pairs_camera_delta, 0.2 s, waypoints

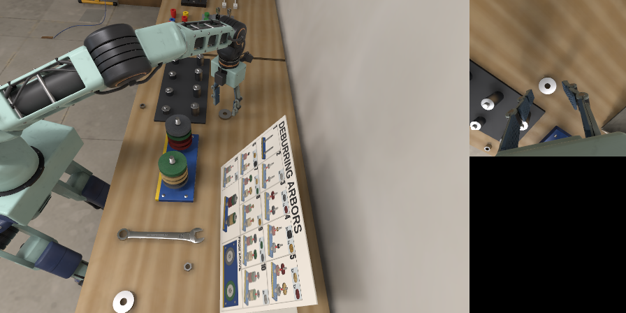R -32 -186 968, -8 55 83, 81 52 -27, 72. Base. Camera 758, 9 -55 -83

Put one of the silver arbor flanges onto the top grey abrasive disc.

position x=-2 y=+13 z=+18 rotation rx=-0.1 ry=-0.1 rz=+0.0
